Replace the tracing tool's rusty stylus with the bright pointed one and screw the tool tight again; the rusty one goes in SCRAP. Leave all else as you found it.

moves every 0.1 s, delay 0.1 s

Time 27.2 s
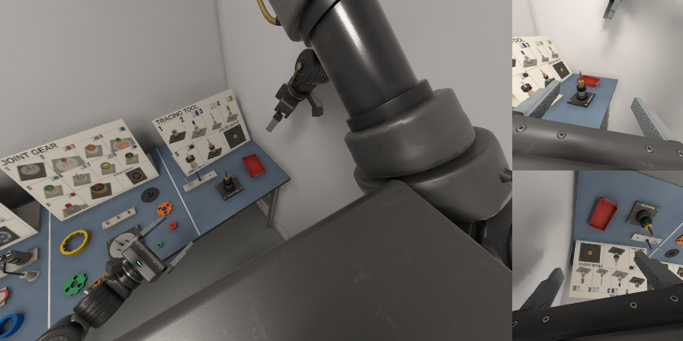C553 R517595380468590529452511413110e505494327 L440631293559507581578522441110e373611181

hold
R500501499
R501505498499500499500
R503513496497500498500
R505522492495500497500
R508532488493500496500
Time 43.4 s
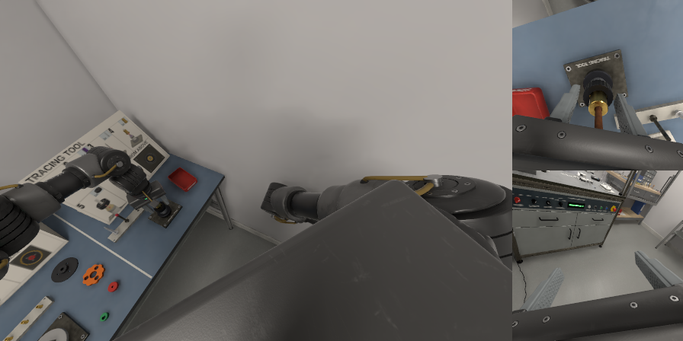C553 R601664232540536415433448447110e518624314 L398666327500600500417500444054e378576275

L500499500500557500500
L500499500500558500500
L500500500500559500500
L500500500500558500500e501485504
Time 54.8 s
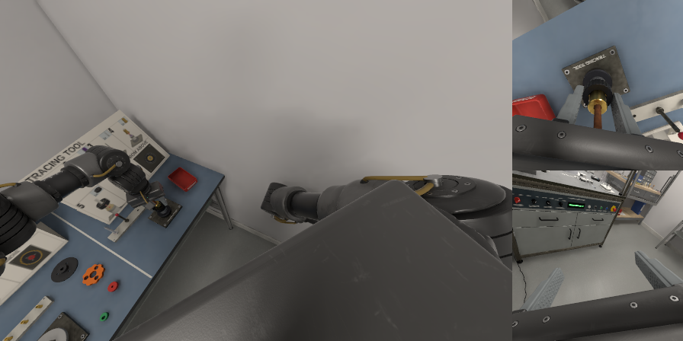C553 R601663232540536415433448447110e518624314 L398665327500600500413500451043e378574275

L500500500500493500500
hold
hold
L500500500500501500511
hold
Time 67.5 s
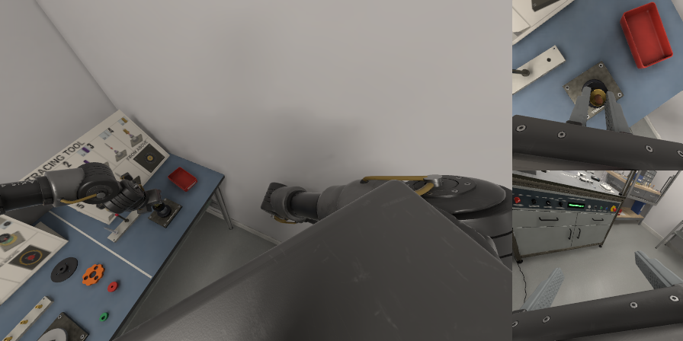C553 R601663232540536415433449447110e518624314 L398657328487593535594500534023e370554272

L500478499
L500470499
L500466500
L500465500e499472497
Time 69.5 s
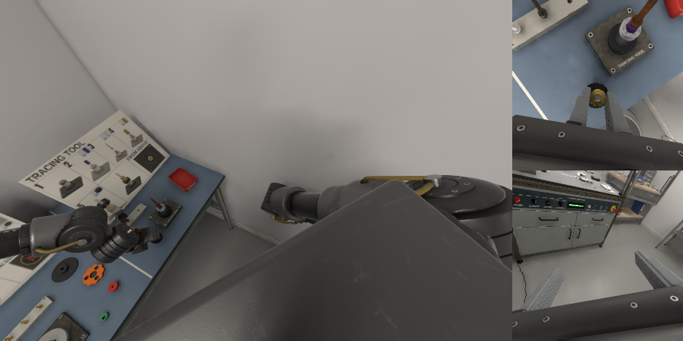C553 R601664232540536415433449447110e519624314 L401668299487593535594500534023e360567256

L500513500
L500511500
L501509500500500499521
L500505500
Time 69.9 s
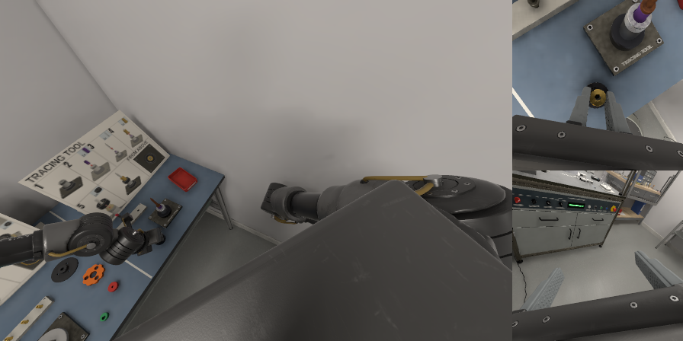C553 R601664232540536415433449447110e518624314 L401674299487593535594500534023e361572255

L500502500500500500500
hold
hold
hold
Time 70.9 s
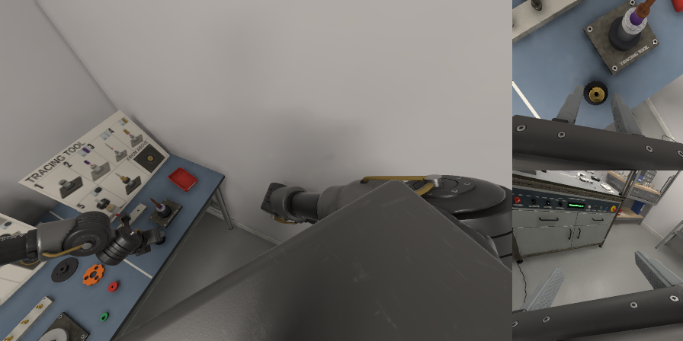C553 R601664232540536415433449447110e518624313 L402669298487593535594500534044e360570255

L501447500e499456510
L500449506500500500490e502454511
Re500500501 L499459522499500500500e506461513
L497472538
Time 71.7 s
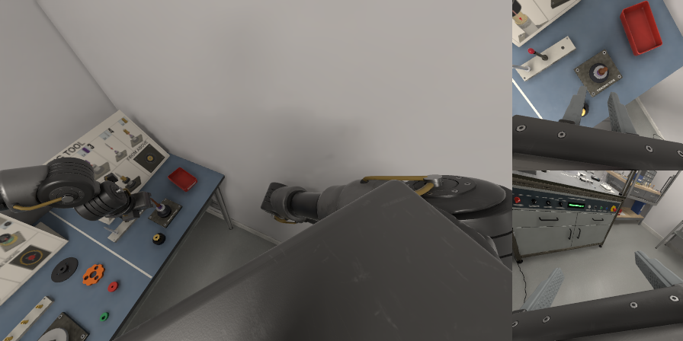C553 R601664232540536415433448447110e518624314 L400644319488593534594500534034e364547265

L495532523e510523511
L495527513e507516507
L497520507e504514503
L499514504e503510502
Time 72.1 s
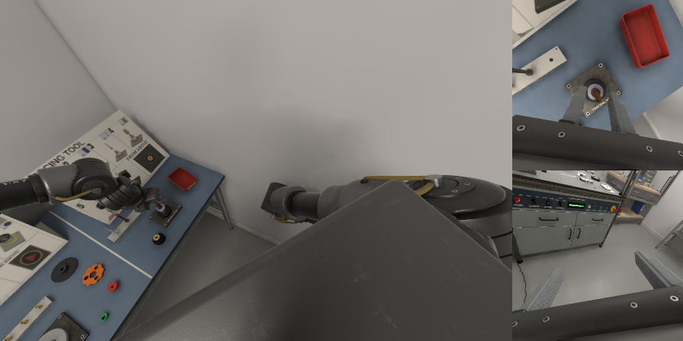C553 R601663232540536415433449447110e518624314 L398656328488593533594500534034e368555270

L500508502e502507501
hold
hold
L499499500500500500466
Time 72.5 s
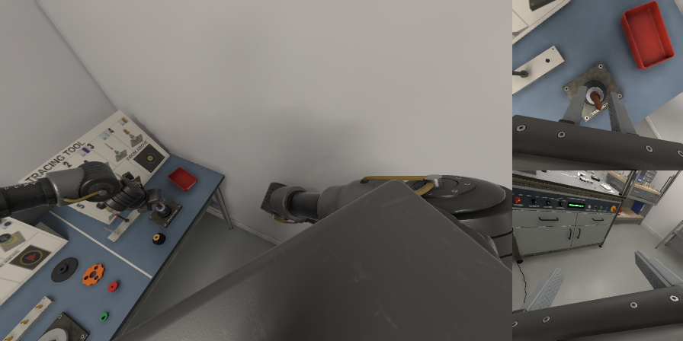C553 R601663232540536415433448447110e518624314 L398659329488593534594500534034e369558270

hold
hold
hold
hold
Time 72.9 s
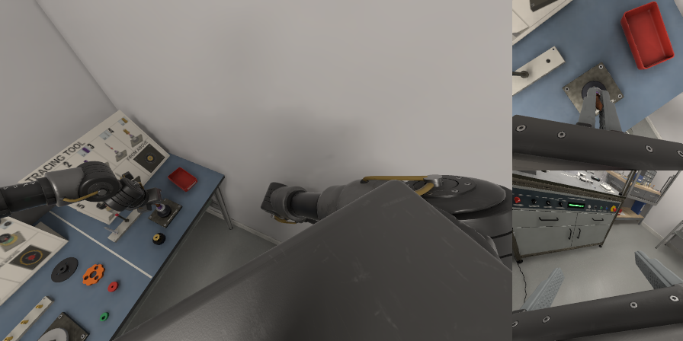C553 R601663232540536415433449447110e518624314 L398658329488593534594500534007e369558270

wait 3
L501493500
L501485500
L501475503
L502471508501499500500
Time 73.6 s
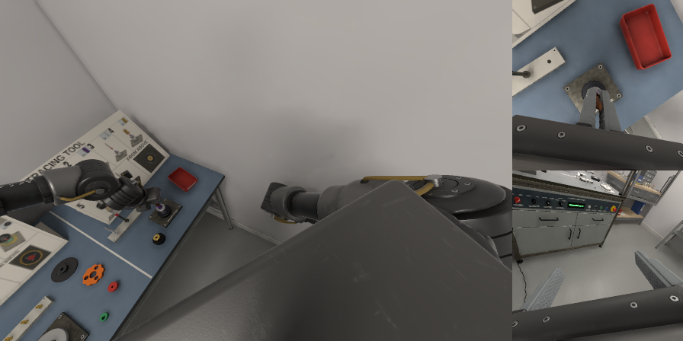C553 R601663232540536415433449447110e518624314 L398656329488593534594500534007e369556270

L505479519507498503500
L508491532513497506500
L510501540517496508500
L511505543518496508500
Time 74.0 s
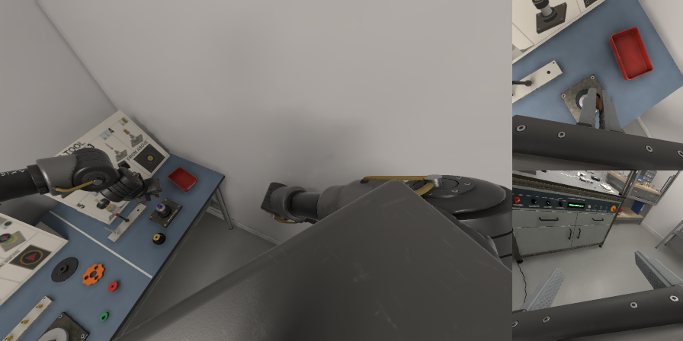C553 R601664232540536415433449447110e518624314 L400647337483589542593500536007e371553273

L512506544519496508500e525519521
L512506544518496508500
L512505543518496508500
L510507541518497507500
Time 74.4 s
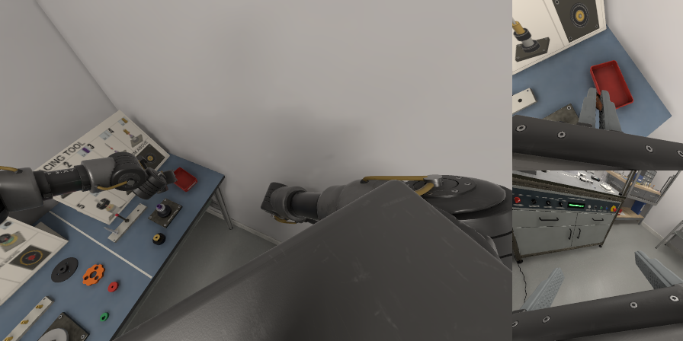C553 R601664232540536415433449447110e518624314 L404650354471574561591501542007e381561282

L506512538515497506500
L501518532510498505500
L498518522
L497514513502500501500
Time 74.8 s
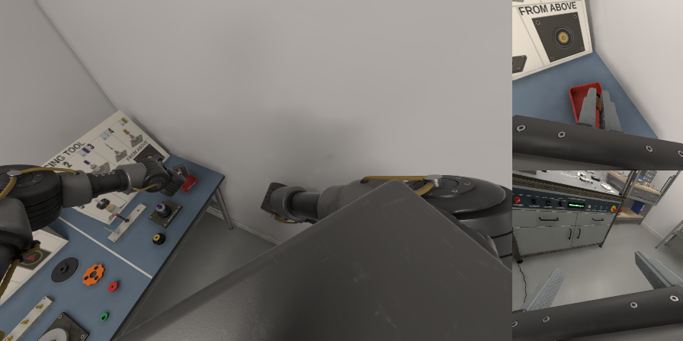C553 R601664232540536415433448447110e518624314 L407655370462558572589500546007e393570288

L498509505
L498503501
hold
L500500500
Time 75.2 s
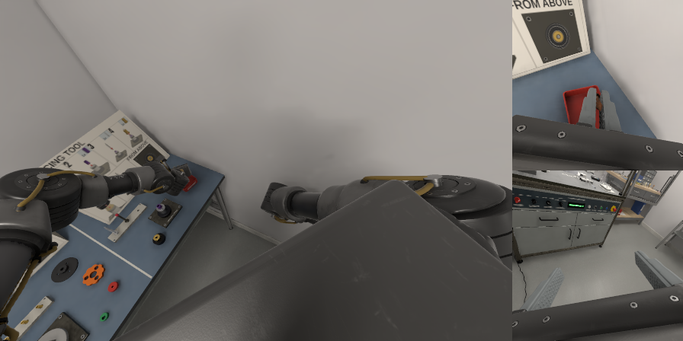C553 R601664232540536415433449447110e518624314 L406659374462556573589500546007e397574289

hold
L500506502
L497516505e506516498
L497525506e509524496
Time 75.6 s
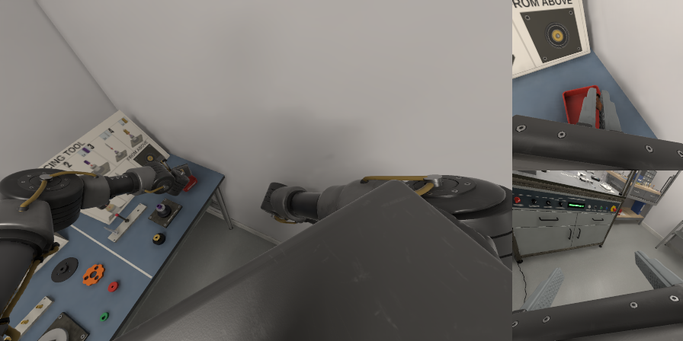C553 R601664232540536415433448447110e518624314 L406661374462556573589500546007e397574289

L497527504501500500500e510525495
L499523502e509522495
L500517500e506518495
L500510499500500500521e503511496
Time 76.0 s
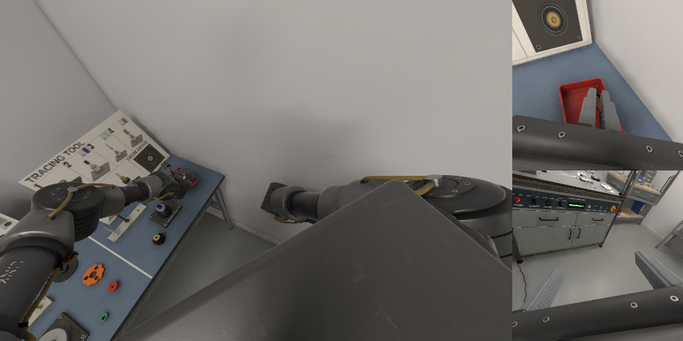C553 R601664232540536415433449447110e518624314 L405671376462556574589500546007e401584287

L500505499
hold
hold
hold
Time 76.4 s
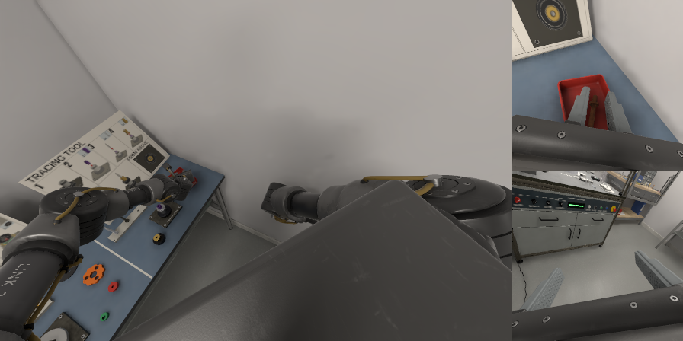C553 R601664232540536415433449447110e518624314 L405673376462556573589500546028e403587286

hold
hold
hold
hold
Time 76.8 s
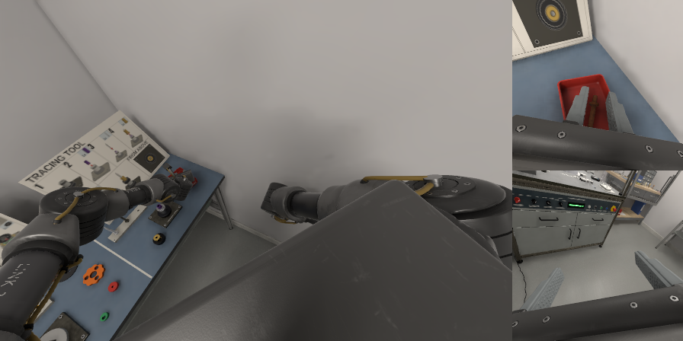C553 R601664232540536415433448447110e518624314 L405673376462556573589500546028e402587286

L501489498
L502476495
L503461491
L502455486500500500504
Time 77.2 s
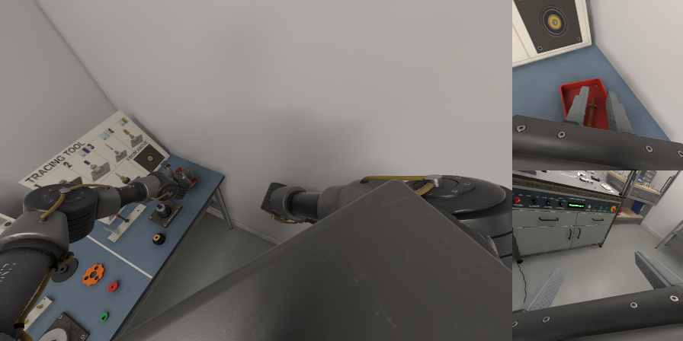C553 R601664231540536415433448447110e518624313 L405667374462556573589500546028e399584286

L496456478498499499500
L488463469496498497500
L478476461493497495500
L471489456491496494500e463490472
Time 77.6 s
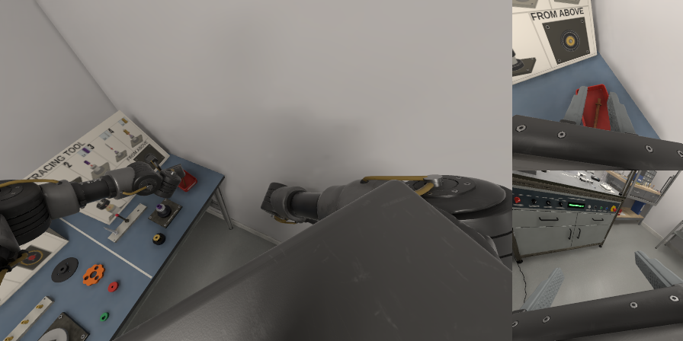C553 R601664232540536415433448447110e518624314 L403650364462559571588499548032e385573282

L468498453490495494500
L468501454491495494500
L467502453491495494500
L467503453491495494500
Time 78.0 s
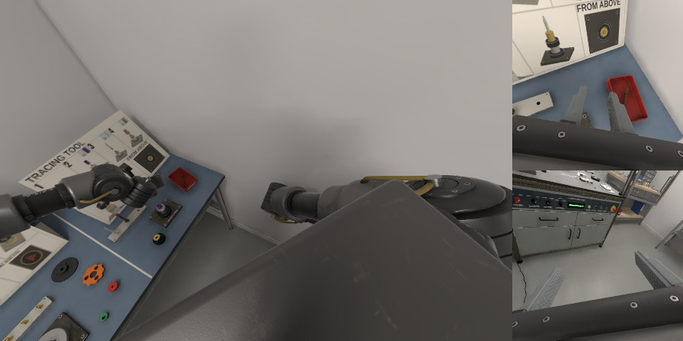C553 R601664232540536415433448447110e518624314 L390648345464571560585498553032e371569269

L468503454491495494500
L467503452490495494500e476488467
L468502452490495494500e477486466
L468502453490495494500
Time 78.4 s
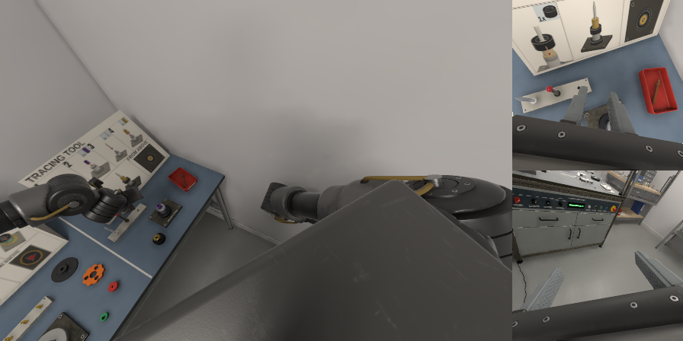C553 R601663232540536415433448447110e518624314 L377649326467581549581498559032e359566255

L468502453491495494500
L469503454491495494500
L472508458491496494500
L478514467493497495500
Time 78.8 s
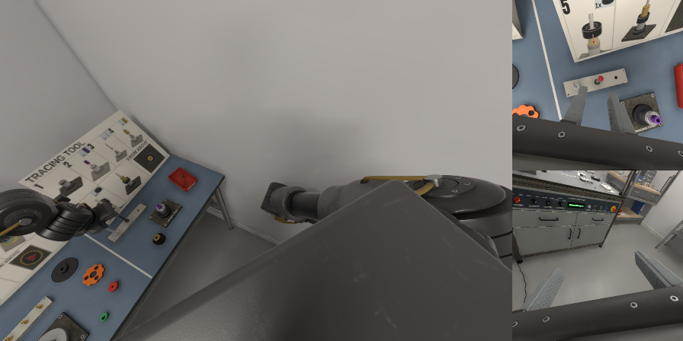C553 R601664232540536415433448447110e518624314 L366650309470588537577499564032e351562239

L486517480496498497500
L494515491
L499510497
hold
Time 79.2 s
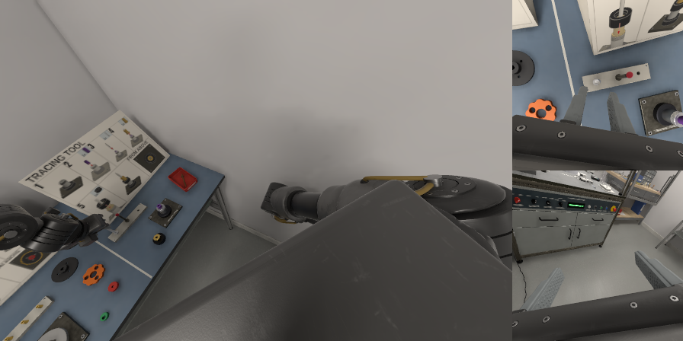C553 R601664232540536415433449447110e518624314 L360657300474592531575499566032e349564231

hold
hold
L498507503500500500496
L495516506
L492525509e505511510
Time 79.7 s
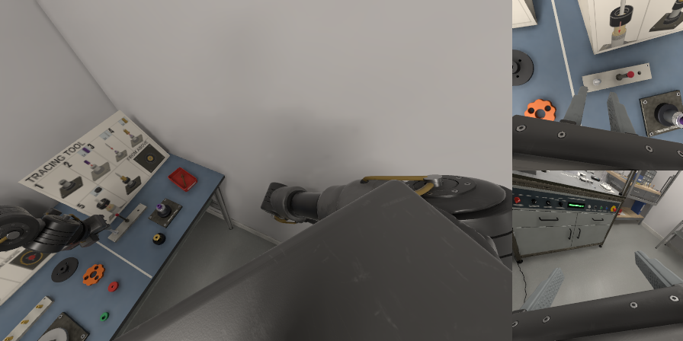C553 R601664232540536415433449447110e518624314 L359658300474591531575499566032e349565232

L492529510
L493525509
L495520506
L496513505
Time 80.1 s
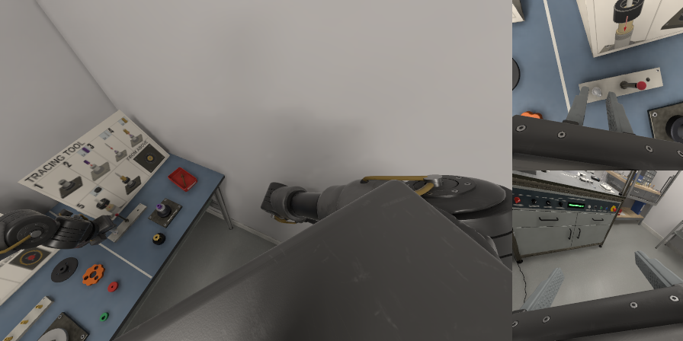C553 R601663232540536415433448447110e518624314 L357668303474592530575500566028e351570235

L497510503
L498505502
hold
hold
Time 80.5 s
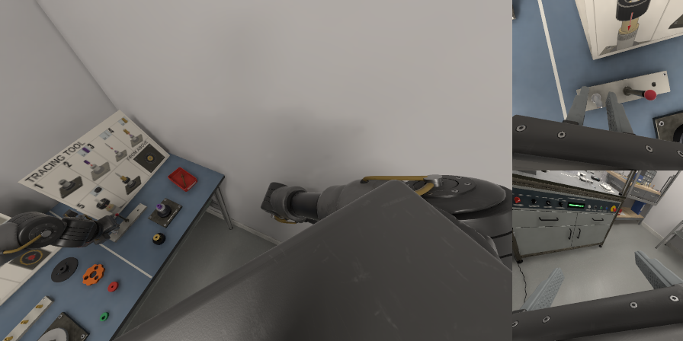C553 R601663232540536415433449447110e518624314 L355673305474592530575500566028e352573237

L501500500500500500472
hold
hold
hold
hold
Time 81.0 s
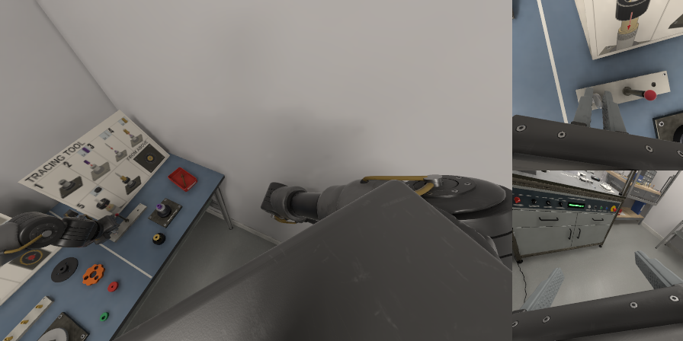C553 R601663232540536415433449447110e518624314 L355673305474592531575500566015e353573237

hold
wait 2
L500493500
L500484500
L500471500
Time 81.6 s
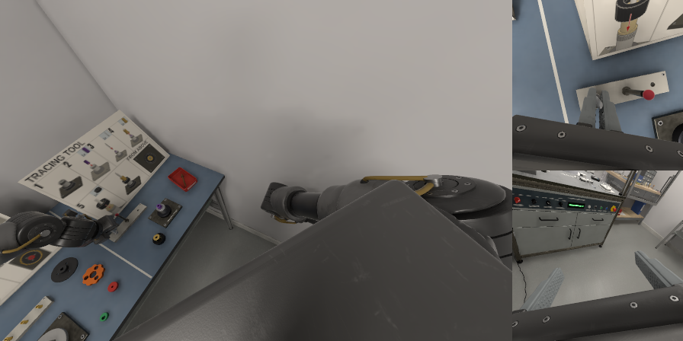C553 R601663232540536415433449447110e518624314 L355671305474592531575499566007e352572236

L500461500
L501452500
L505451503e496469502
L518460510499504500500e501477512
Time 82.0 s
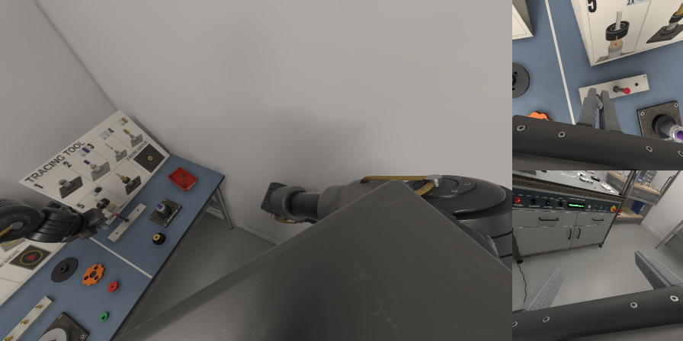C553 R601663232540536415433449447110e518624314 L355655306474591531575499566007e350564234

L534475519499509500500e506486523
L545489525499512501500
L549496528500512500500
L549500527500512500500
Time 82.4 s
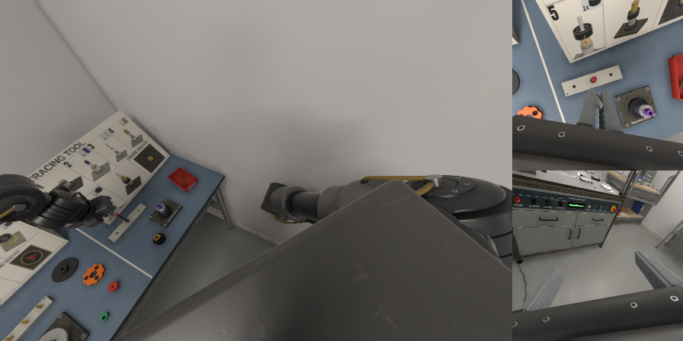C553 R601664232540536415433449447110e518624314 L367646312477591533582500558007e352558242

L550500527500513500500
L548500526500513500500
L544502524500511499500
L534509518500508499500
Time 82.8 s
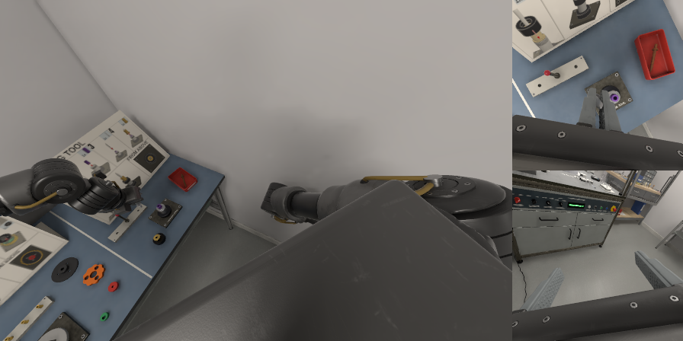C553 R601664232540536415433449447110e518624314 L389646325484592537591500540007e359560257

L522516512500505500500e513511516
L511519505501503500500e508510508
L504516502e503509502
L501510500
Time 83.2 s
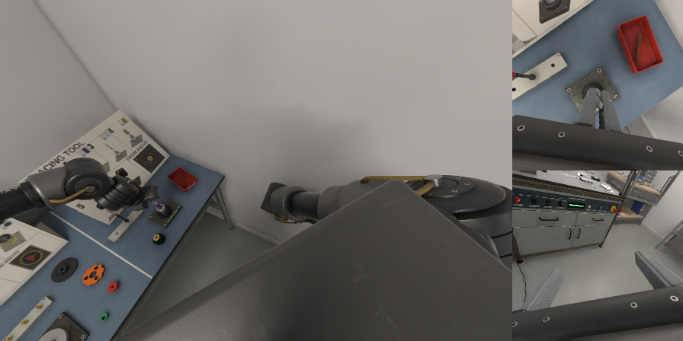C553 R601664231540536415433448447110e518624313 L398652329486592538594500534007e365563264

hold
hold
hold
L499501500
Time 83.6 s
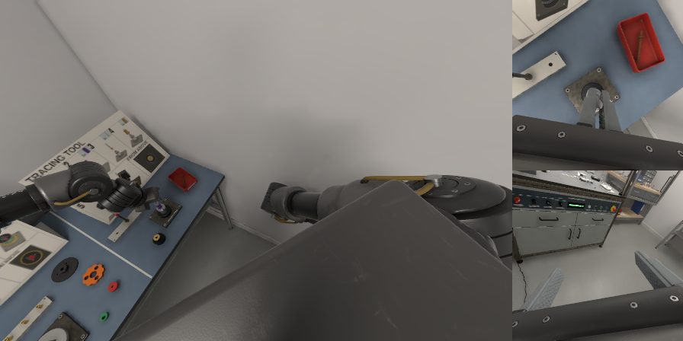C553 R601664232540536415433448447110e518624314 L398654329486591538594500534007e365565264

L499502499
L500503499
L500503500
L500504500
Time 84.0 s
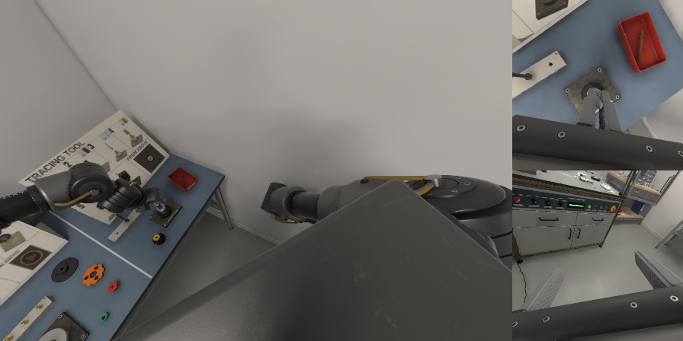C553 R601664232540536415433449447110e518624314 L398655329486591538594500534007e365566264

L500504500
hold
hold
hold
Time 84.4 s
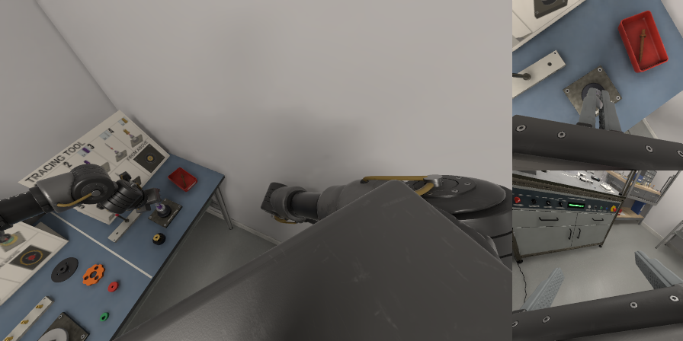C553 R601664232540536415433449447110e518624314 L398656329486591538594500534007e365567264

L501503499
L501505500
L500506500
L500505500500500500523
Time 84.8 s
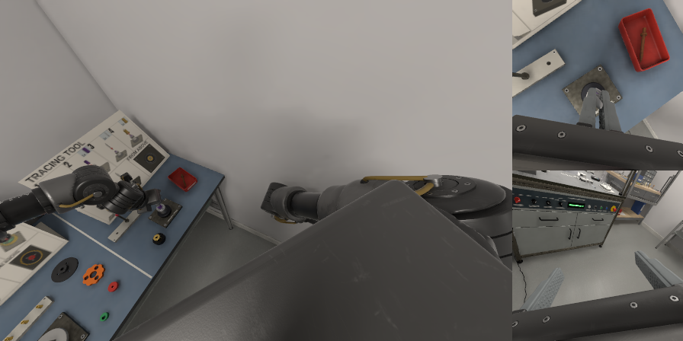C553 R601664232540536415433448447110e518624314 L398658329486591538594500534007e366567264

L500503500
hold
hold
hold
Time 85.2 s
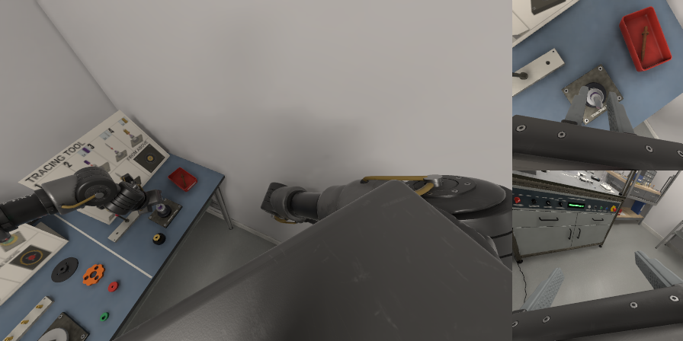C553 R601664232540536415433449447110e518624314 L398659329486591538594500534030e366568264

hold
L501490496
L503479491
L505468484
L506464476499500500514
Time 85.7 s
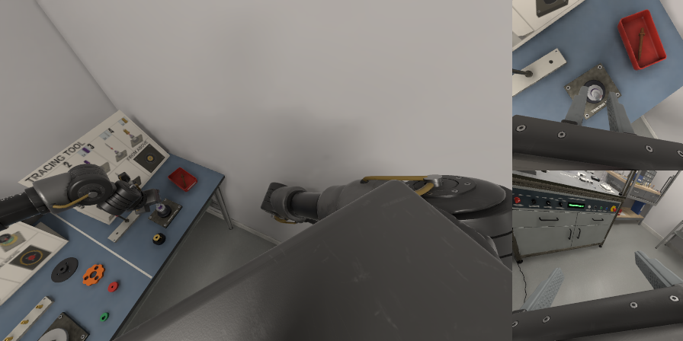C553 R601664232540536415433448447110e518624314 L398655327487591538594500534030e365566263

L506471466
L506484456498500500500
L505497450e490495485
L504506450498500499500e491499484
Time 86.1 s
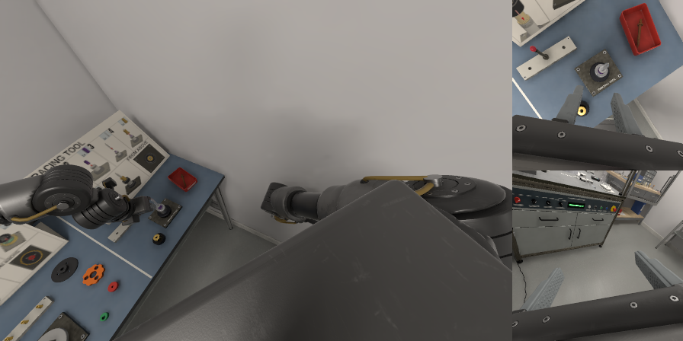C553 R601664232540536415433448447110e518624314 L401643314487592538594500534044e360559259

L504521457498500499500e494513485
L504534468e496528485
L502540481
L500538493
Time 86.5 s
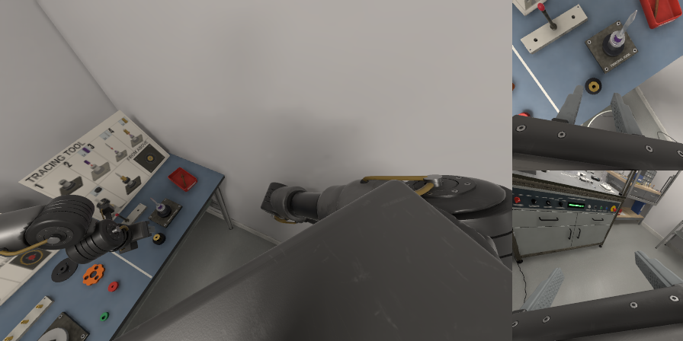C553 R601664232540536415433449447110e518624314 L403653296487593536594500534044e357564253

L500530498
L500519499
L500509499
L500503500
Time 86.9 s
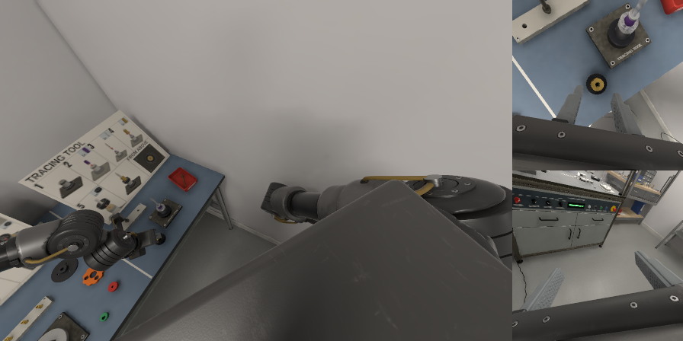C553 R601664232540536415433449447110e518624314 L403664295487593535594500534044e358574248

hold
hold
L499509503
L498519506
L497523507
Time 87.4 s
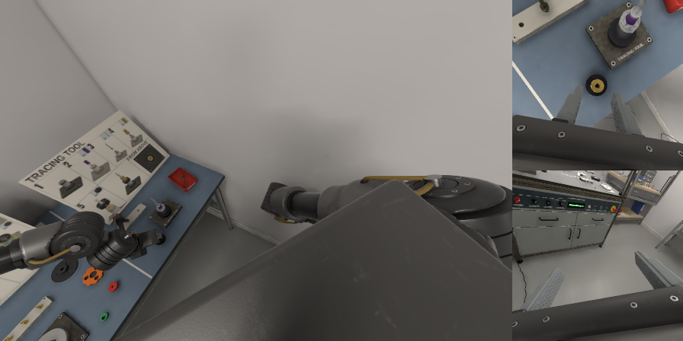C553 R601664232540536415433448447110e518624314 L402667296487593535594500534044e358575247

L497521508500500500500
L498517507
L499512504
L499506502
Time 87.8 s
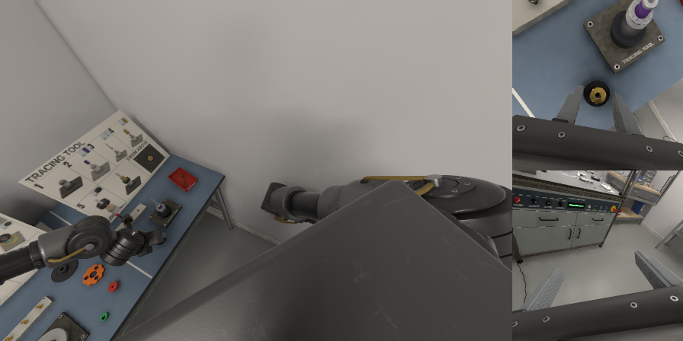C553 R601664232540536415433449447110e518624314 L401675299487593535594500534044e359581246

hold
L500500500
L500499500500500500460
L500499500500500500460
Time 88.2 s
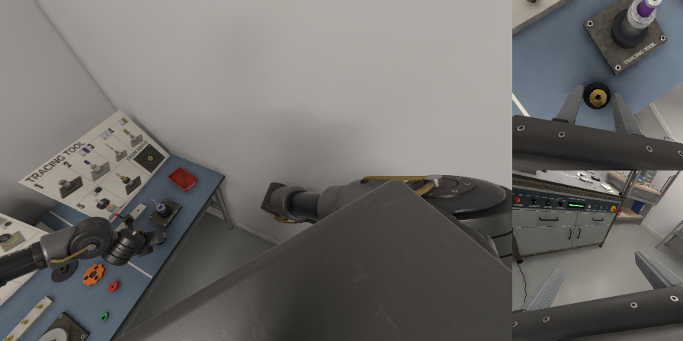C553 R601664232540536415433449447110e518624314 L401676299487593535594500534044e359582246

L501500500500500500460
hold
hold
L500500500
hold
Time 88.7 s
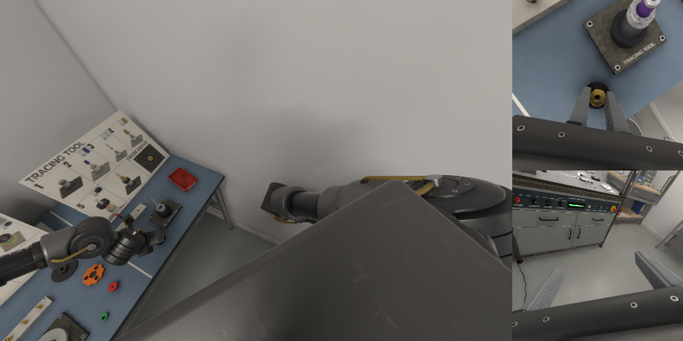C553 R601664232540536415433449447110e518624314 L401676299487593535594500534023e360582246

hold
L500489500
L500477500e496483506
L500462500e495472510
L501453500
L500446501
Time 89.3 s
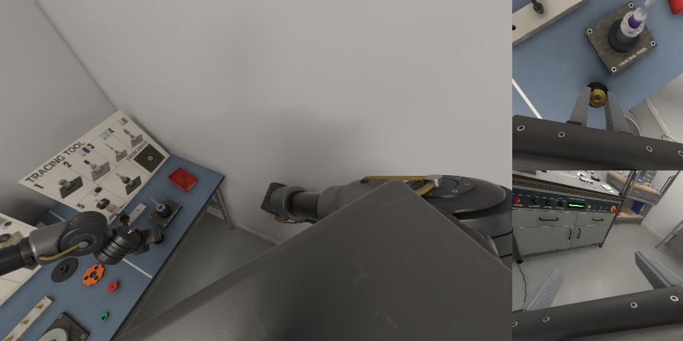C553 R601664232540536415433449447110e519624314 L401667299488593536594500534023e358576248

L500446501
L499447503e500451515
L499448507e502444516
L498454519e505451515
